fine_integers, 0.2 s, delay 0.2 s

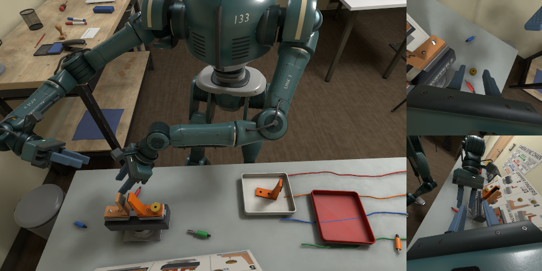R 530 -300 994, -8 93 -36, 65 32 69, 38. L 524 -215 894, 43 -56 -71, -79 -61 0, 40. Base. Camera 780 153 1502, -61 -22 -76, -27 96 -7
53036,-30009,99442,-7319,-21487,-14330,3800,52352,-21450,89411,23564,-11586,9799,4025,0,0,0

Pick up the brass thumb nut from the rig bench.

52869,-30519,99596,-7487,-21048,-14569,3800,52831,-22581,85660,23621,-11531,9904,4025,1,1,0
